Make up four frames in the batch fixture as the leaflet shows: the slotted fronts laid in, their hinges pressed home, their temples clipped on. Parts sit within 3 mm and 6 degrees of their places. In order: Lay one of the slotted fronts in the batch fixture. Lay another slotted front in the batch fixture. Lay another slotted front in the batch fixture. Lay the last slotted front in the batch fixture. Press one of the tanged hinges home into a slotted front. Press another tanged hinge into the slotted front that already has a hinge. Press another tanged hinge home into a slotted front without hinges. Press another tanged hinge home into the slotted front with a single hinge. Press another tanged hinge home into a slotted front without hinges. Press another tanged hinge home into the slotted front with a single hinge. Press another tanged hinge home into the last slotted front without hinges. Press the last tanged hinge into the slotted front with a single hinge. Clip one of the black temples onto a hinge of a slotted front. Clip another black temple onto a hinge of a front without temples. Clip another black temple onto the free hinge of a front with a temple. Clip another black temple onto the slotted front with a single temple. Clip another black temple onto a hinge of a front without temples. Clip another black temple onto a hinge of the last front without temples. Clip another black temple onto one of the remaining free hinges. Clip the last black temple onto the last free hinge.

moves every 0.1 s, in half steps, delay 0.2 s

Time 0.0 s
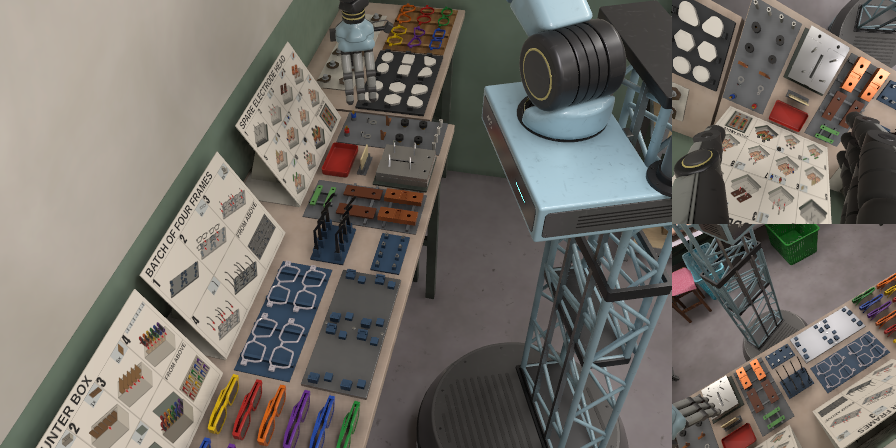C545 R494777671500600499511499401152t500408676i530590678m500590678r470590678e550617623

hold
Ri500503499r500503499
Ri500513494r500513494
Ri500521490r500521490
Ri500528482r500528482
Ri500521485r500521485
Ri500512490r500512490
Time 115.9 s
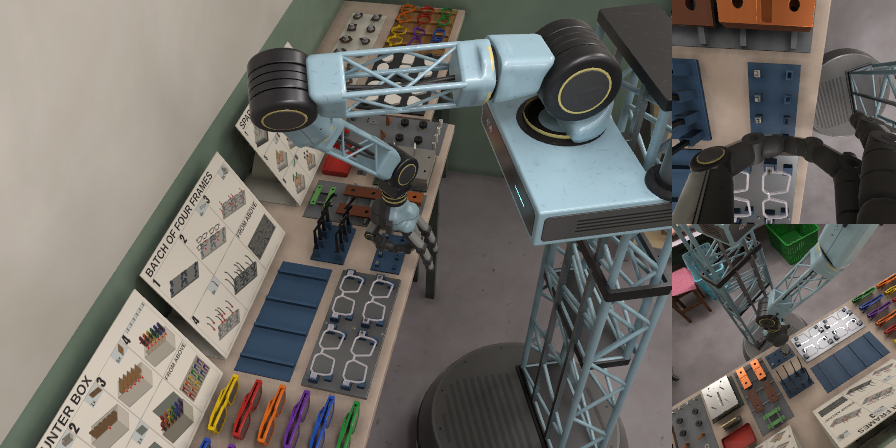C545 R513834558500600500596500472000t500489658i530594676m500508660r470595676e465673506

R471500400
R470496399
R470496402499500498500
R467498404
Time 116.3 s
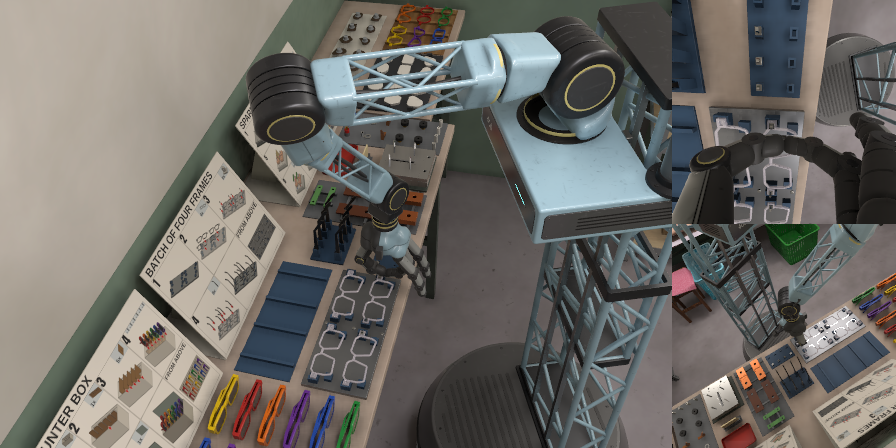C545 R507833538500600500596500472000t500489658i530594676m500508660r470595676e469666489

R467502404
R467502401e523468451
R467500401e523468456
R467500401e524470458
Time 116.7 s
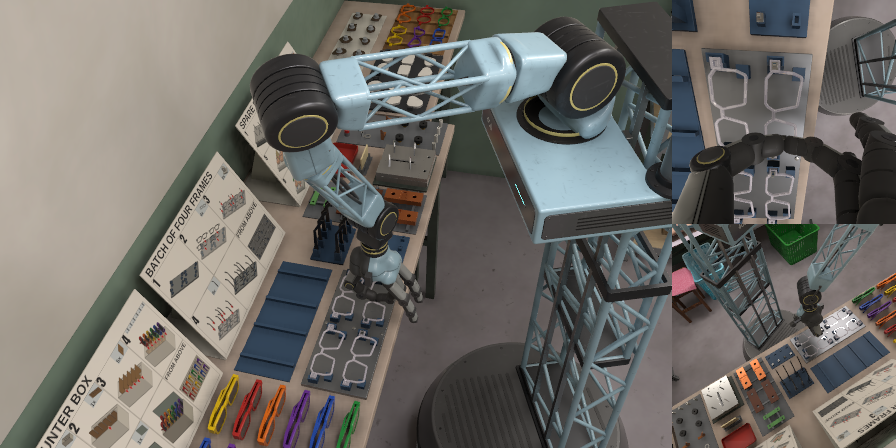C545 R500833519501600499596499472000t500489658i530594676m500508660r470595676e473659477

R467500399e526474456
R468500400e524474463
R465498403e520476472
R466500413e516482478
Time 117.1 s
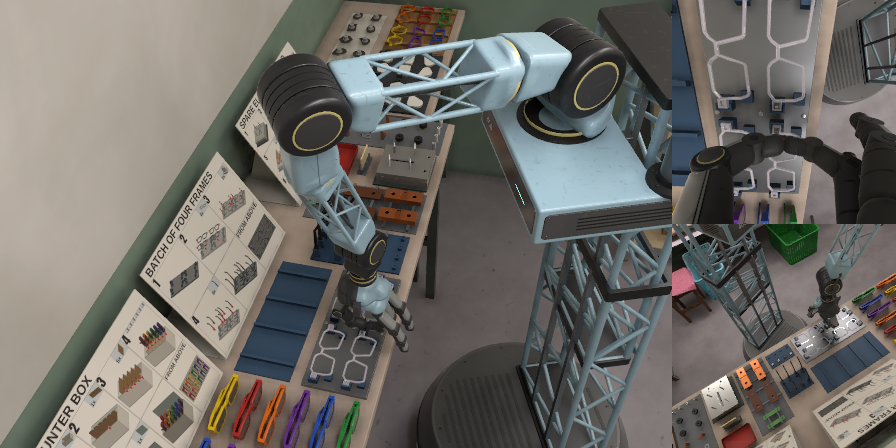C545 R494833499501600499596499472000t500489658i530594676m500508660r470595676e478653468

R467500417e514484483
R471500427e509490486
R477500438e508494488
R483506454e505500490
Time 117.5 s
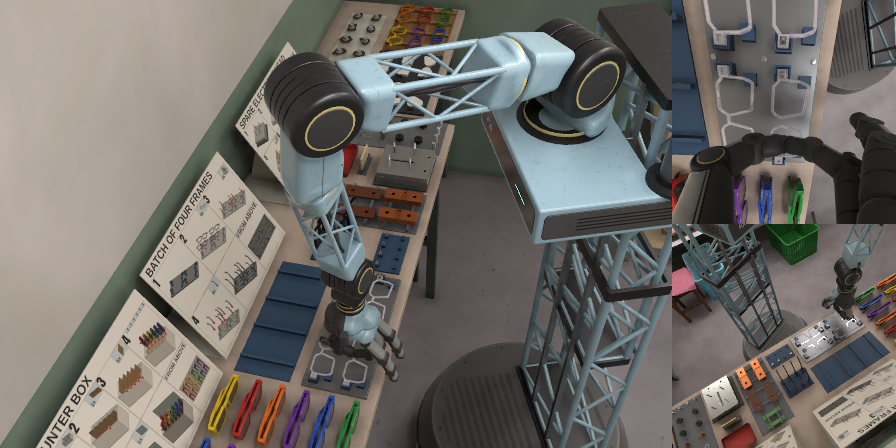C545 R487833480501600500596499472000t500489658i530594676m500508660r470595676e482649462

R488516468e501514492
R493520483e498518494
R495518494
R500514503
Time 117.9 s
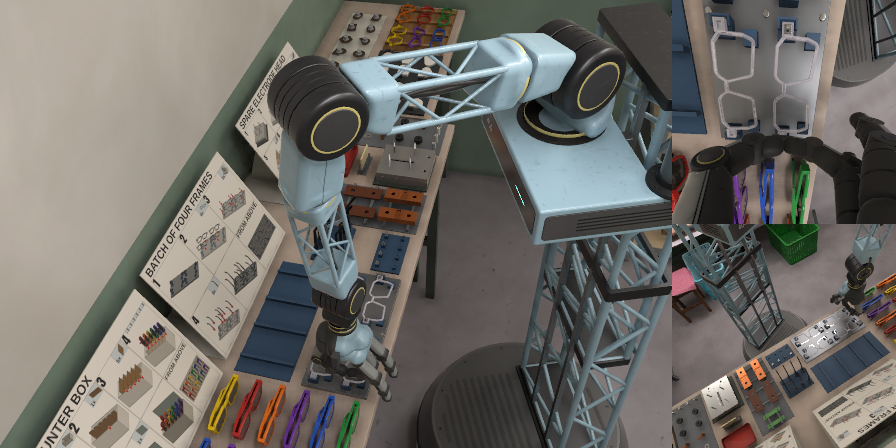C545 R483835470501600500596499472000t500489658i530594676m500508660r470595676e483650460

hold
R500500500
hold
hold
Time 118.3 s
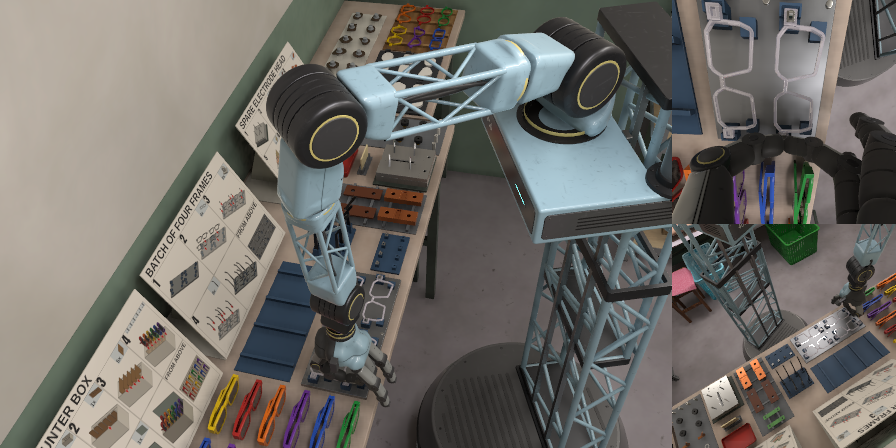C545 R482837469501600499596499472000t500489658i530594676m500508660r470595676e483652460

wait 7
R500502500
hold
R502504499
hold
R502502499
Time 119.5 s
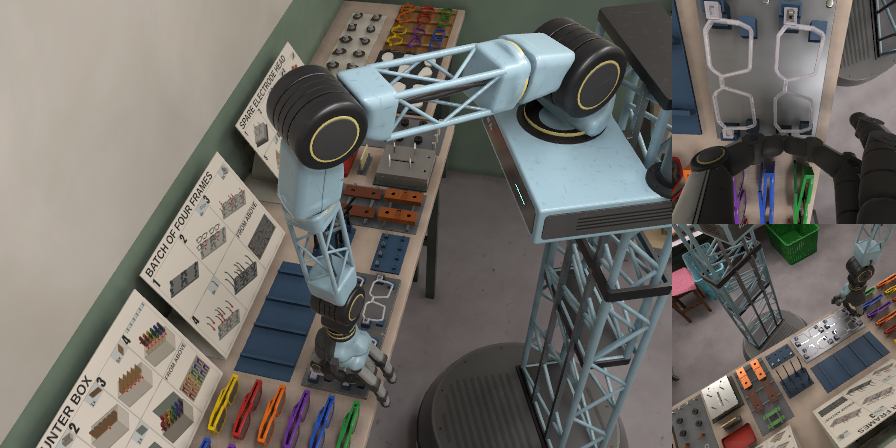C545 R482838469501600499596499472000t500489658i530594676m500508660r470595676e483653459

hold
hold
R499500498
hold
R498500501
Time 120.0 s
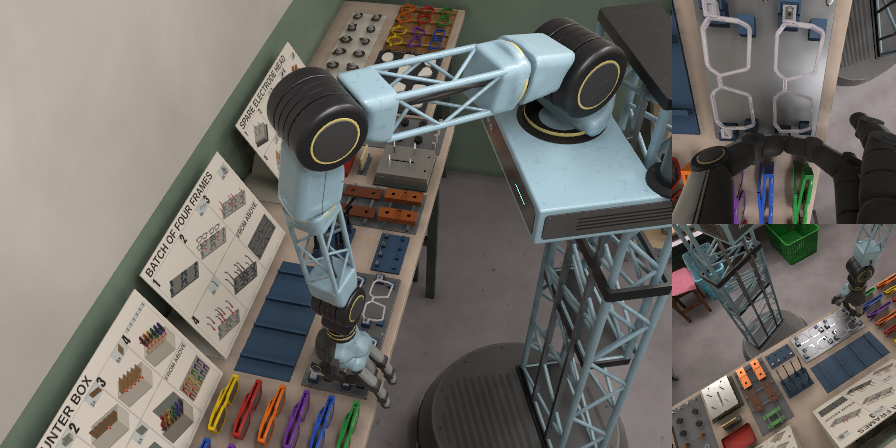C545 R483838469501600499596499472000t500489658i530594676m500508660r470595676e483653459

hold
hold
hold
hold
hold
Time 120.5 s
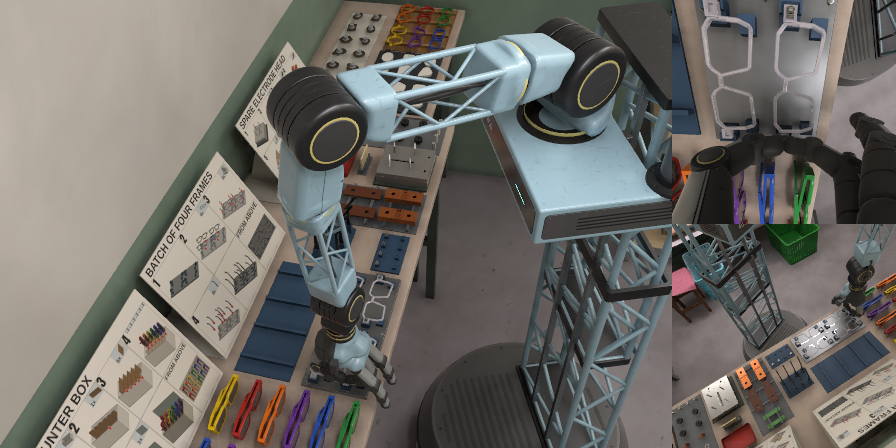C545 R482838469501600499596499472000t500489658i530594676m500508660r470595676e483653459

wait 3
Rm500495498
R500500500
R500502500
hold
R500502500
R500504500
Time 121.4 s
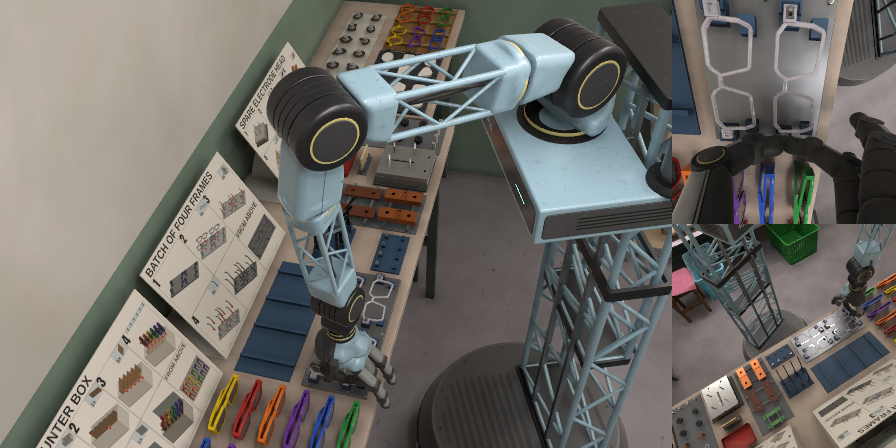C545 R482838469501600499596499472000t500489658i530594676m500508660r470595676e483653459

R501506502
hold
R500498500
hold
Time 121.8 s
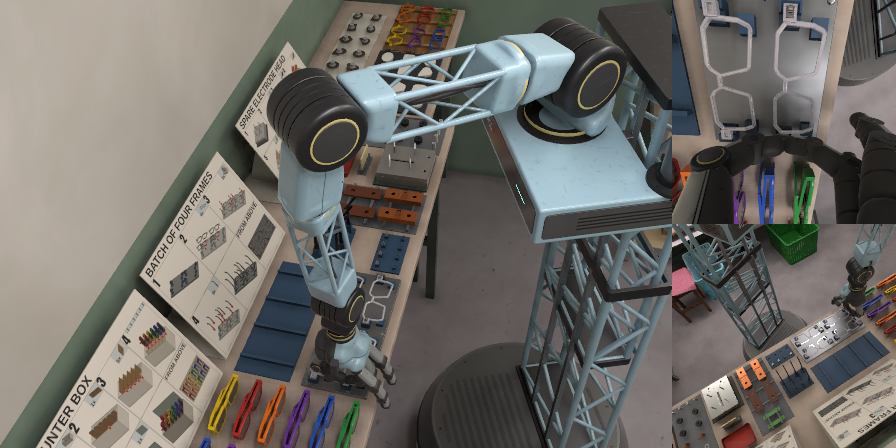C545 R482838469501600499596499472000t500489658i530594676m500508660r470595676e483654459

hold
hold
hold
hold
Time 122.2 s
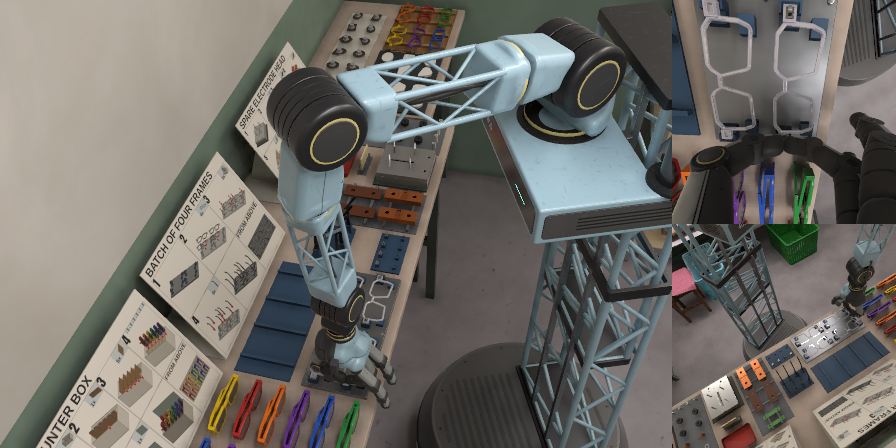C545 R482838469501600499596499472000t500489658i530594676m500508660r470595676e483654459

R501500502t500502499m500497499
Rt500501500m500499500
Rt500499500m500501500
hold
Rt500498500m500502500
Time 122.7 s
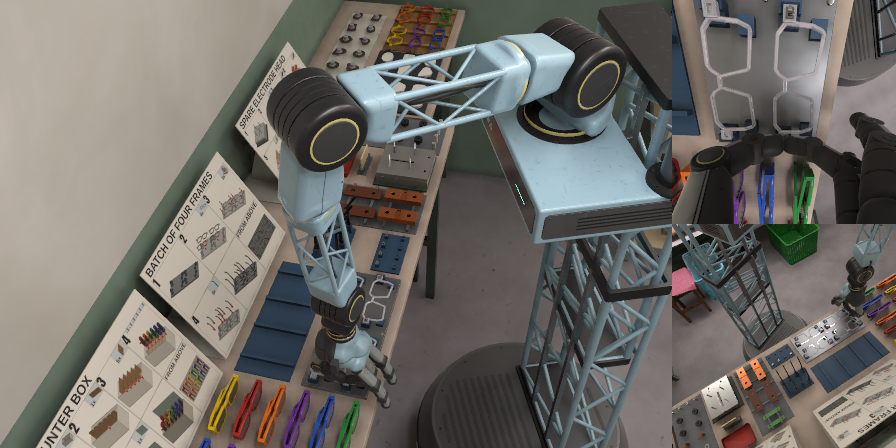C545 R483838469501600499596499472000t500488658i530594676m500508660r470595676e483654459

Rt500498500i500502499m500503500r500502499
Rt500495500i500515492m500506500r500514493
Ri500517491r500520489
Ri500517490
Ri500515489r500516489
Ri500513490r500512491
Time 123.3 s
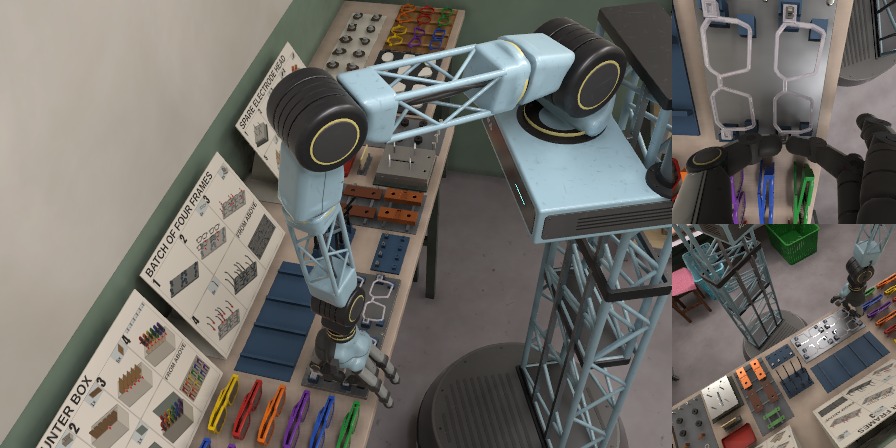C545 R483838469501600499596499472005t500485658i530605671m500513660r470606671e483654459

Ri500510492r500509492
hold
Ri500503497
Rr500505496
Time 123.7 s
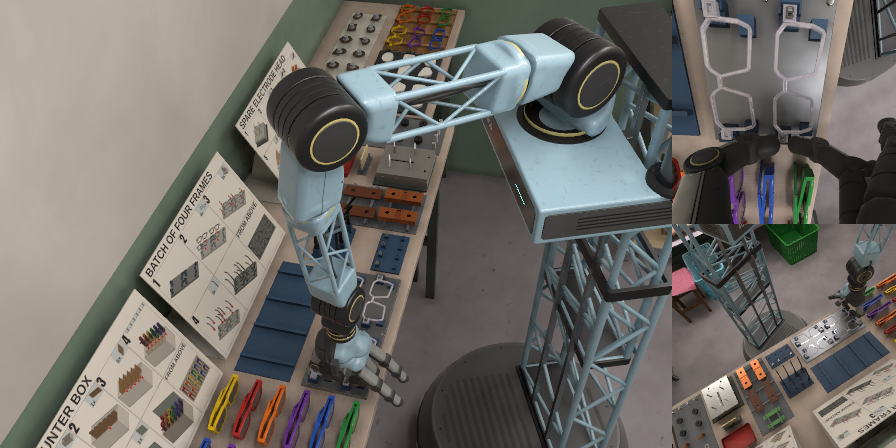C545 R483838469501600499596499472008t500483658i530621660m500515660r470623659e483654459

Ri500502499r500505496
Ri500501500
Rr500503497
R500492500i500499501
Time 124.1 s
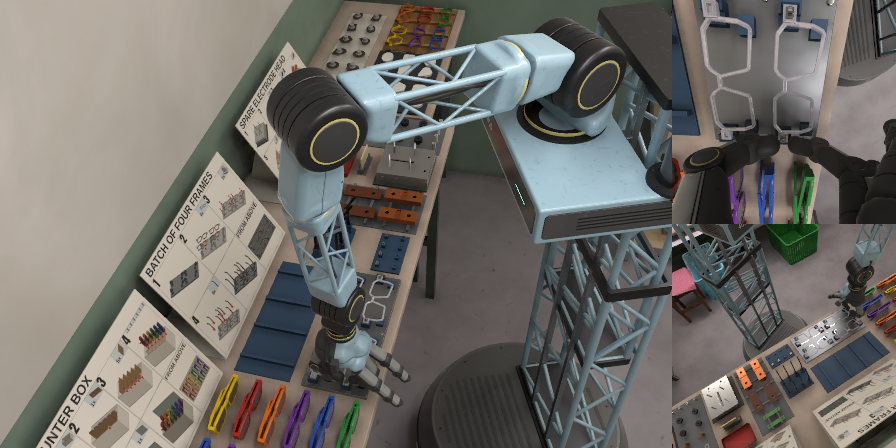C545 R483838469501600499596499472008t500483658i530624657m500515660r470622660e483654459

R500482500
R501472507
R505470517
R509478537
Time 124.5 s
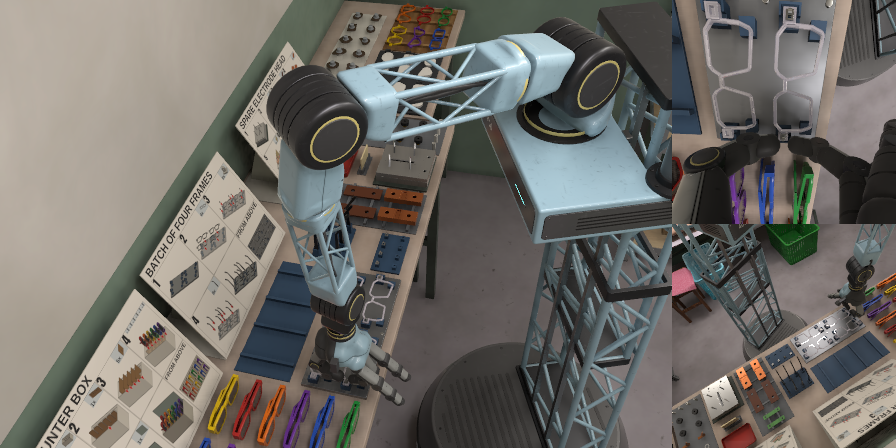C545 R483837469501600499596499472008t500483658i530625657m500515660r470624657e483652459

R513488555500500497500
R518498575
R518500588500502497500
R522500598499500496500
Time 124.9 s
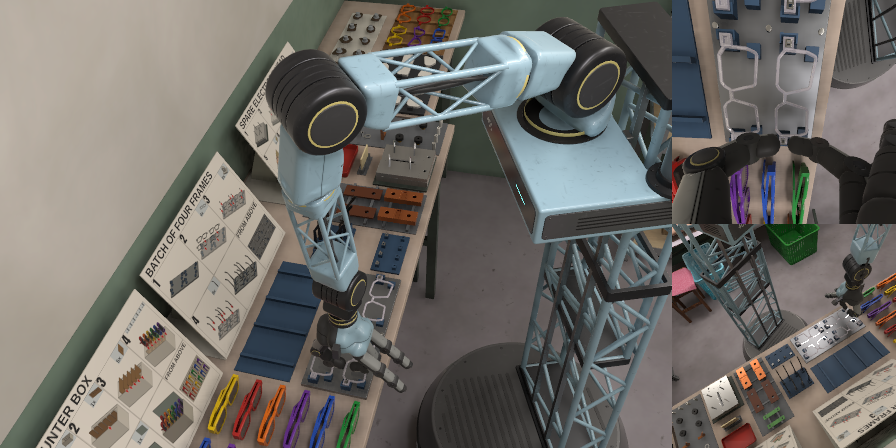C545 R484832475501600499596499472008t500483658i530625657m500515660r470625657e482648463

R522498601499500496500
R521498606499500496500e465508581
R521500606499500496500e467510584
R523502608499500496500e469512589
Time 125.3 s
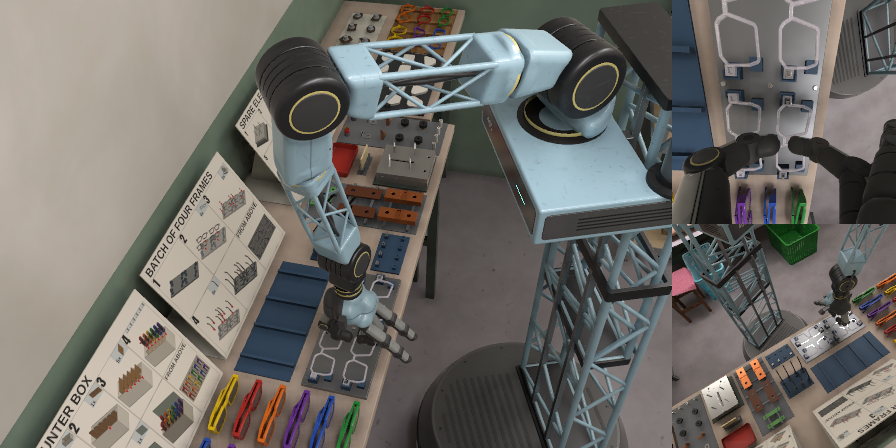C545 R488832494504600499596496472008t500483658i530625657m500515660r470625657e476649474

R524504606499500496500e473514587
R526500605499500496500e476512590
R527500607e480510592
R526498605499500496500e484508597
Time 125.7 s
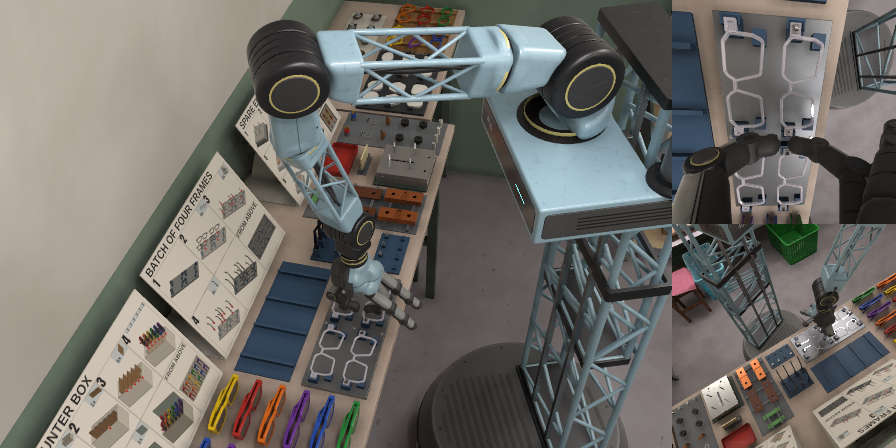C545 R493832515506600498596493472008t500483658i530625657m500515660r470625657e470652491

R524500604e488508598
R519500598500500497500e492508594
R519504592500502497500e496510586
R516502582e498508574
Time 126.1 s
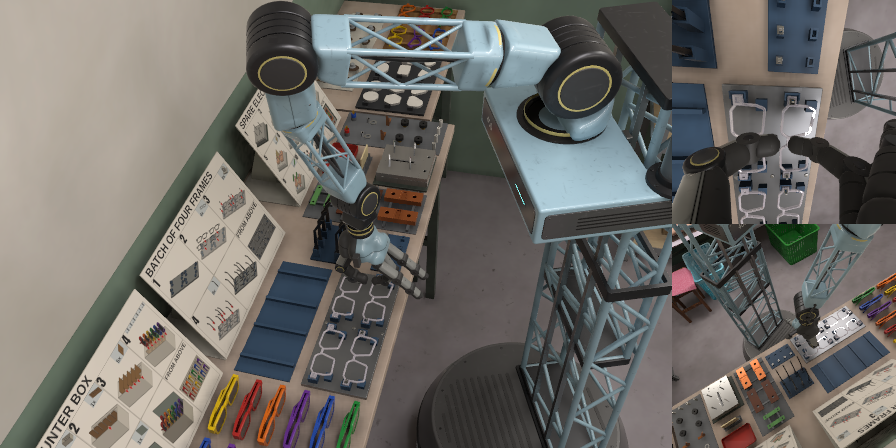C545 R498832536509600497596491473008t500483658i530625657m500515660r470625657e467654510

R516504573e499510562
R511514555e497520542
R505528533e495532525
R501530513e495534507
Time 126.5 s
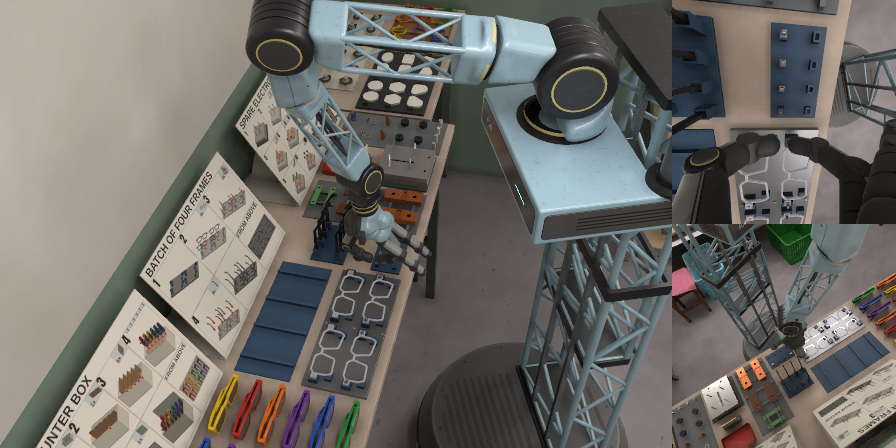C545 R502833553510599497595489472008t500483658i530625657m500515660r470625657e466655526

R501526502e496530495
R502516499e496518490
R500506500e499508496
hold
